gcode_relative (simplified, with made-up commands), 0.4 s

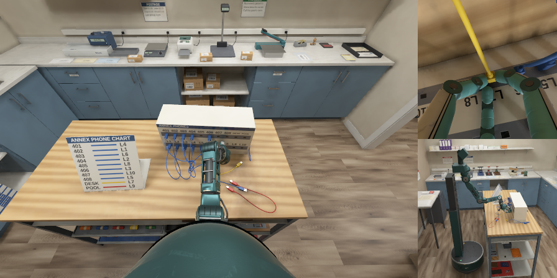R 642 -56 77, 75 1 -66, 47 69 55, 13, tips 0 -8 153, 18 11 154, -14 8 152. Base. Head 0 50. Camera 105 0 807, 64 0 -77, 0 -100 0

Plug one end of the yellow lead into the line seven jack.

G91 G1 X0.0 Y0.0 Z0.0 A0.0 B0.0 C0.0 S23.7
M100 (thumb) 0.0 -20.6 1.6
M100 (index) 20.7 12.2 7.8
